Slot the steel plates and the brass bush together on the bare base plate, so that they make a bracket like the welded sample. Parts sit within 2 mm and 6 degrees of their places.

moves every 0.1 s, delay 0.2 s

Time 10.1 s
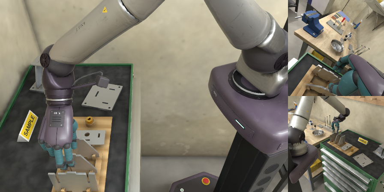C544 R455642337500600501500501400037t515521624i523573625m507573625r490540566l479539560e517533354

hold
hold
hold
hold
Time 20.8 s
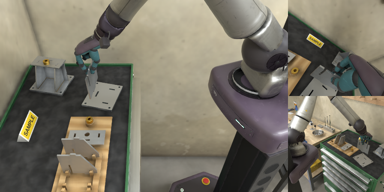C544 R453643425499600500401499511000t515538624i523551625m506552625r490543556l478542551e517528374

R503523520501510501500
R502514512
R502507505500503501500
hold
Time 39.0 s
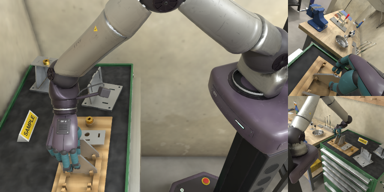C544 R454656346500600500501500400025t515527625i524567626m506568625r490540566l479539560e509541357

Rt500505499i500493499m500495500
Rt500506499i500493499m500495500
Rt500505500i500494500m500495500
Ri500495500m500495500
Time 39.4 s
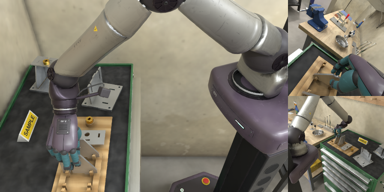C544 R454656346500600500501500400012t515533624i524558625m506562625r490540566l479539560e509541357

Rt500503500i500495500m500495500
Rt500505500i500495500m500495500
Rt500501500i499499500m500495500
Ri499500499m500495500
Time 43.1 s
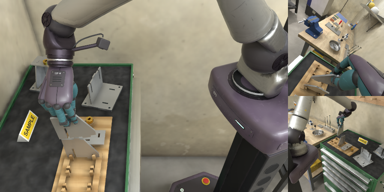C544 R455626357500600500496500400000t514538624i525550626m508553625r490543556l478541551e522526362

R503499551501506500500
R503499552501506500500
R503499553500506500500
R502499553500506500500
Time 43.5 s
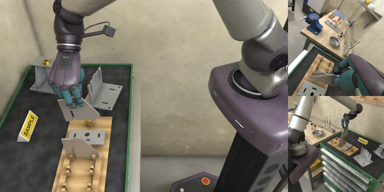C544 R456626373500600500491500400000t514539624i525550626m508554625r490543556l478541551e520526368

R502500552500506500500t507540477m497484491
R502502551500506501500e490506526
R503504551499506501500
R504506551499506501500
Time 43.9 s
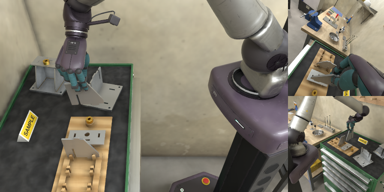C544 R456626389500600500484500401000t514539624i525550626m508554625r490543556l478541551e517527374

R503508551499506502500
R503509550499506502500
R503510546499505502500
R504510542499505501500
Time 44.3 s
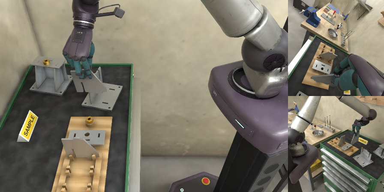C544 R457629407499600499477498403000t514539624i525550626m506554625r490543556l478541551e513531385

R504509534499504501500
R503506526
R502503515500502501500t508540477m498483490
R502501507
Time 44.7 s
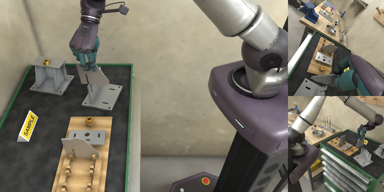C544 R458632418498600498473497404000t514539624i525550626m506554625r490543556l478541551e510534390

hold
hold
hold
R501498500
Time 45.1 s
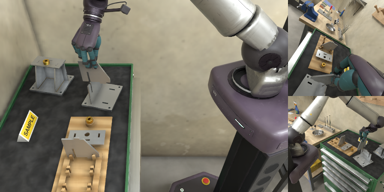C544 R458633422497600497471497404000t514539624i525550626m507554625r490543556l478541551e510535393

hold
R501499500500501501500
R501500500499503501500t509540477
R502501500499506502500
R502501499498507502500
R502502499498508503500
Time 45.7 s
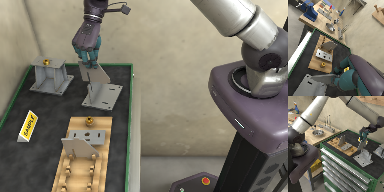C544 R458633422497600497470496405000t514539624i525550626m507554625r490543556l478541551e510535393

R502501499498508503500
R501501500
R502500499499504501500
R501499499500502501500
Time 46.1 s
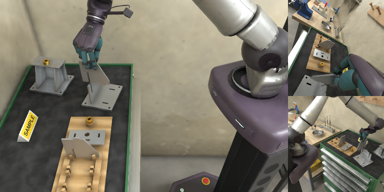C544 R458634422493600496462493408000t515539624i525550626m507554625r490543556l478541551e511534393

hold
hold
hold
hold
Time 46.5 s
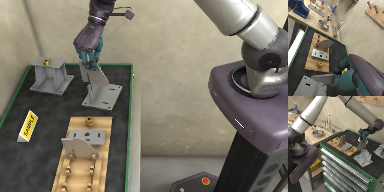C544 R458635422492600496459493409000t515539624i525550626m507554625r490543556l478541551e511534393

hold
R502499499
hold
Rt510540477
R502498499
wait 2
R502499500500499500500
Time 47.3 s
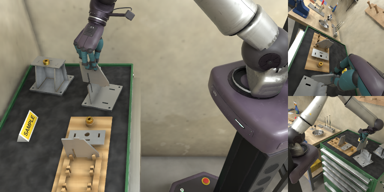C544 R458635422492600496459493409000t515538624i525550626m507554625r490543556l478541551e511534393

R502501500500498500500
R502502500
R501504500
R501505500
R502507499
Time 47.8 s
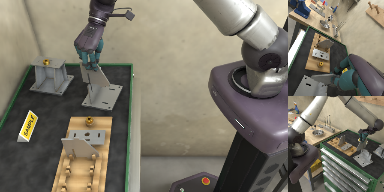C544 R458636422493600495461493408000t515538624i525550626m507554625r490543556l478541551e511535393

R502509499
R502511499
R502513500
R501514500
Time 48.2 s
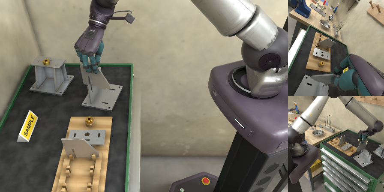C544 R458639422493600495461493408000t515538624i525550626m507554625r490543556l478541551e509536394

R501513500
R501512499
R501509499
R502507499
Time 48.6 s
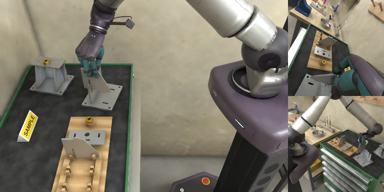C544 R458643422493600495461493408000t515538624i525550626m507554625r490543556l478541551e508538395

hold
R502501500
hold
hold
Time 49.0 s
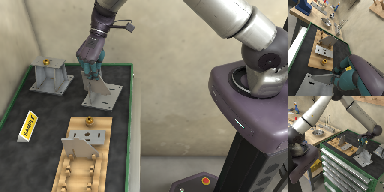C544 R458645422493600495461493408000t515538624i525550626m507554625r490543556l478541551e507539395

hold
R501499500
R501501501500499501500
R501502501t511540476i493480490m497482490
R501502501
R501502500
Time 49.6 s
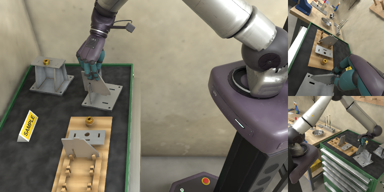C544 R458646422492600495461493408000t515538624i525550626m507554625r490543556l478541551e507540396

R501503499
R501505499
R501507499t508539477i493477489m498484490
R501510500
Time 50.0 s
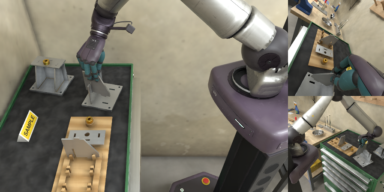C544 R458647422492600495462492408000t517539624i525552626m507553625r490543556l478541551e506541396

R501514500
R501518500
R501521500t504538479m499483490
R500522501
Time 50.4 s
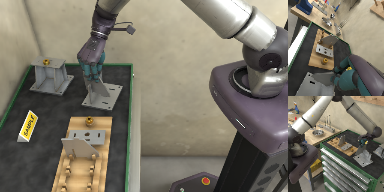C544 R458648422491600495462492408000t517540624i524553627m506553625r490543556l478541551e506541396

R499520501
R499518501
R499515501
hold
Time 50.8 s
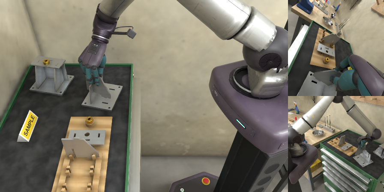C544 R459652422492600495462492408000t520540624i524553626m507553624r490543556l478541551e504544397

R498511501
hold
hold
hold
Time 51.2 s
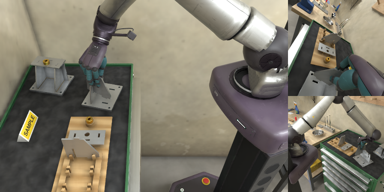C544 R459653422492600495462492408000t520540624i524553627m507553624r490543556l478541551e504544397

R499508501
R499506501
R500505501
R500503501
R501501501
R501500500
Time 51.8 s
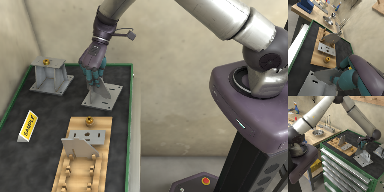C544 R459653422492600495462492408000t520540624i524553627m507553624r490543556l478541551e504544397

R501500500
hold
hold
Rt501530485i495482492m498487493
Rt500511496i499494498m499495498
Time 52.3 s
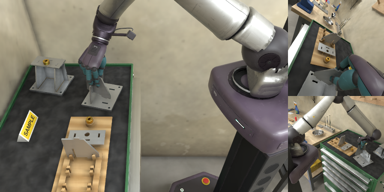C544 R458652422492600495462492408000t519540624i524553627m507553624r490543556l478541551e504544397

Rt500499500i499501500m500501500
R502501500t499497500i498504500m500503500
Rt499496500i498505500m500505500
Rt497486500i499516499m500515500r500498503l500500503
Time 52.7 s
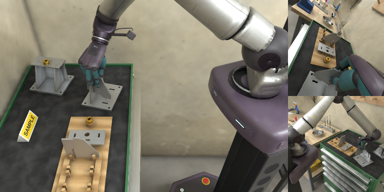C544 R458653422492600495462493408002t520538624i525554627m507554625r490543556l478541551e504544397

Rt496486500i499515500m500512501r500497505l500499503
Rt496493500i500509499r500498509l501498506
Ri500501499r500499508l500499503
R501501500r500500508
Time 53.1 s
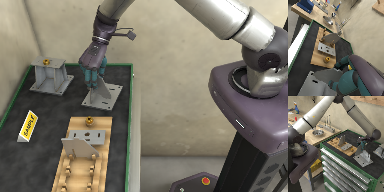C544 R459653422492600495462492408028t517525625i523569626m507567625r490541559l478541553e504544397

Rr500500507l500500502
R502500500m499500500r500500506
R504497500
R506495500l501500502
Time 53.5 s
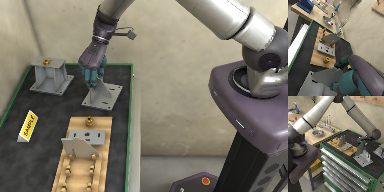C544 R458652422491599495462492408027t515526624i523568625m507568626r490540567l478540558e505543397

R507492499r500500502
R507490499r500501501
R506490498r500501499
R505493499r500501497l500499500
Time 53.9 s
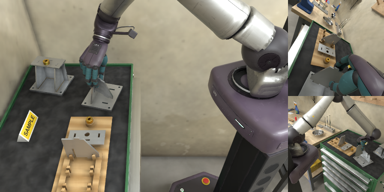C544 R460651422492600495462493408027t515526624i523568625m506568626r490540570l479540559e505542396

R503496499
Rr500500498
Rr500499498
hold
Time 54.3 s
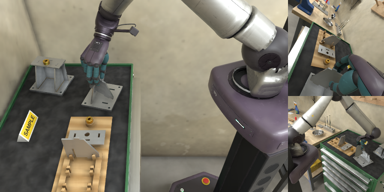C544 R461649422492600495462493408027t515526624i523568625m506568626r490541568l479539559e506540396

hold
R504500498502499502500
R506500497504498504500
R508500496505497507500
R509500497506496508500
R509501497506496508500
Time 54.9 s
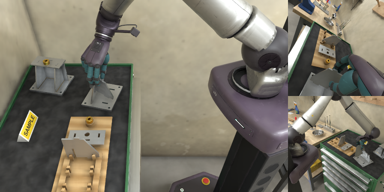C544 R461649421490599498463494407027t515526624i523568625m506568626r490540567l479539559e507540395

R509502497506496507500
R508502497505496508500
R508502497505496507500
R507501498
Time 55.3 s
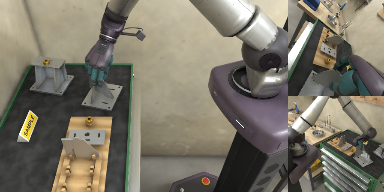C544 R463649420481598503467497406027t515526624i523568625m506568626r490540567l479539559e509536393

R505500499502499503500
hold
hold
hold
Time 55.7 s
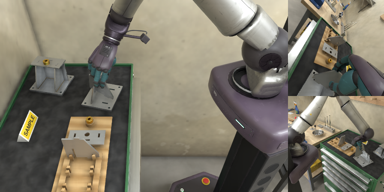C544 R465650420476597506470499405027t515526624i523568625m506568626r490540567l479539559e510534393

hold
Rt500505500i500496500m500495500
hold
Rt500505500i500496500m500494500
Rt500505500i500495500m500494500
Rt500504500m500494500
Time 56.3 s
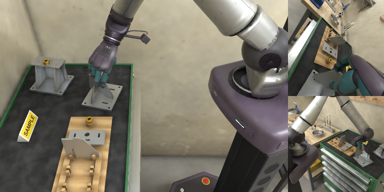C544 R465650420476597506470499405019t515530624i523565625m506563626r490540567l479539559e511534393

R501499500t500504500i500495500m500499499
Rt500505500i500495500
Rt500505500i500495500
Rt500505500i500499500
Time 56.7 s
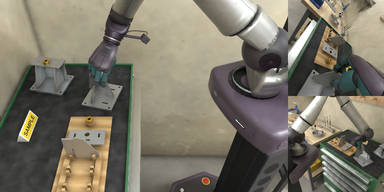C544 R465650420476597506470499405010t515535625i524560625m506559625r490540567l479539559e511534393

Rt500505500
Ri500499500
Rt501514495i498491497m500494498r500500498l500501499
Rt503527486i497483493m500487494r500500497l501501498
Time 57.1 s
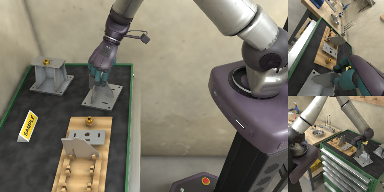C544 R465650420476597506470499405005t516539625i524558626m506560625r490540567l479539559e511534393

Rt505536478i496478490m499483491r500500497l501500497
Rr500500497l501500497
Ri496478490m499484492r500500497
Rt506534480i499476489r500500497l500500498
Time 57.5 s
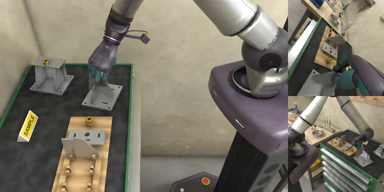C544 R465650420476597506470499405000t515543623i521557625m506558624r490540564l479539557e510534393

Rr500500497l500500498
Ri496478490l500501498
Rr500501497l500501498
hold
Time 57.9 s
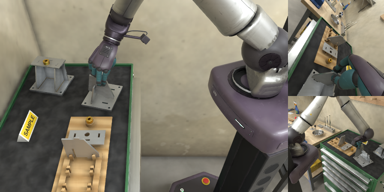C544 R465650420476597506470499405000t516543624i523556625m510557624r490540560l479539554e510534393

Rt504535479i494480490m495484491r500501498l500501498
hold
R500498499500500499500m495483491r500501498
R498498500500500497500t505535479i493482491l500501499
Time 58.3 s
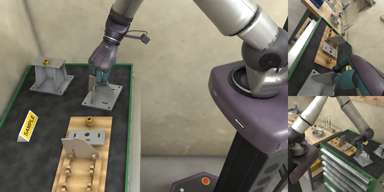C544 R465650420476597506470499405000t516543624i526555625m509557624r490541558l478541552e511534393

R495496500499500495500
R494495501498499494500t507535479i494481491r499502499
R492495502498499493500i500478490
R492495502498499492500
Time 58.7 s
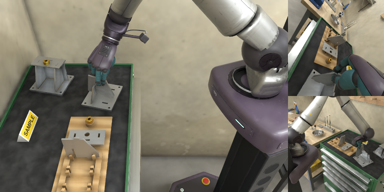C544 R464649420479598506470499405000t513542623i519555625m509557624r490542556l478542551e510535392

R491496502498500491500i495480490m495483490
R491496502498500490500
R491496502498500490500
R491496502498500491500
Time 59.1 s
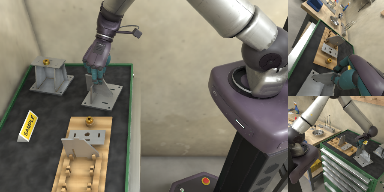C544 R462648421486599504470499404000t515542624i523555626m510557624r490543556l478542551e508538392

R492496502498500493500
R494497501498500495500
hold
R499498500
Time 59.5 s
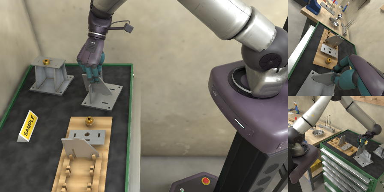C544 R459648422496600501470500405000t516542624i524555626m509557624r490543556l478542551e505541392

R500498499500500499500
hold
hold
hold
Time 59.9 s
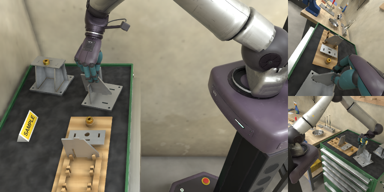C544 R458647422499600500470500405000t516542624i524555626m509557624r490543556l478542551e504543393

R502498500498500501500t508536479i495481491m496482490
R502498501496500501500
R502498502494501502500
R502498504493501502500m500486492
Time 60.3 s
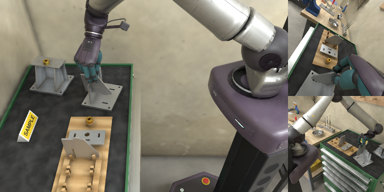C544 R458647422499600500470500405000t516542624i525555626m508557624r490543556l478542551e504543393

R502498504492502502500
R503498504492502502500
R502499503493501502500
R502499502494501502500t504536479m499486492
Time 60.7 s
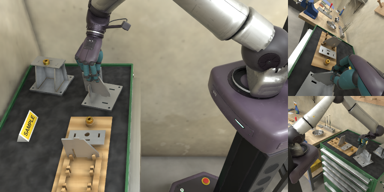C544 R458647422497600493469493405000t519542624i526555626m506556624r490543556l478542551e504544397

R502499501
hold
Rt503536479m495484491
hold
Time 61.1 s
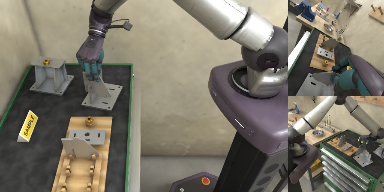C544 R458647423495599487468486406000t519542624i527555626m510556624r490543556l478542551e504545400

hold
R501498500501499500500
R501498500501497500500
R500498500502496500500
R500498499502495499500
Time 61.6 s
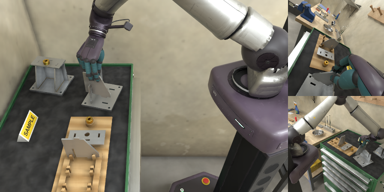C544 R458647423495599486469486406000t519542624i527555626m509556624r490543556l478542551e504546401

R500498499502495499500
hold
R500498500501498500500
hold
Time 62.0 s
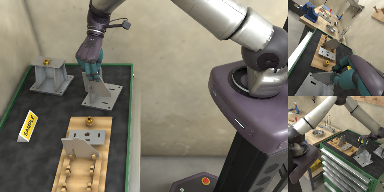C544 R457647423497599488474488404000t519542624i527555626m509556624r490543556l478542551e503546400

hold
hold
hold
hold
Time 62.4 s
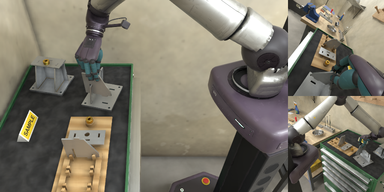C544 R457647423497599489474488404000t519542624i527555626m509556624r490543556l478542551e503546400

R502500499501499501500
R502501499t502536479m496485491
R502501499501499502500
R501501499
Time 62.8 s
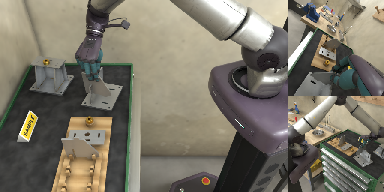C544 R457648423496599489475489404000t519542624i527555626m509556624r490543556l478542551e503546400

R501501499501499502500
R501501499
R501501499501499502500
hold
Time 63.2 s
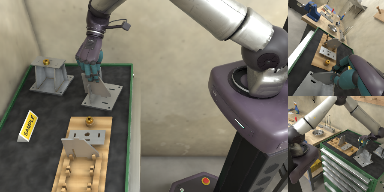C544 R457649423495599490476489404000t518542624i527555626m508556624r490543556l478542551e503546399

Rm497486492
hold
hold
R501501500500501500500i493480490m501487493
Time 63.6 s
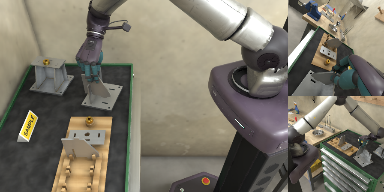C544 R457649423494599491477489403000t518542624i527555626m504556624r490543556l478542551e503546399

R502503500500502500500
R501505500
R501505500t504535480i496477488
R501506500
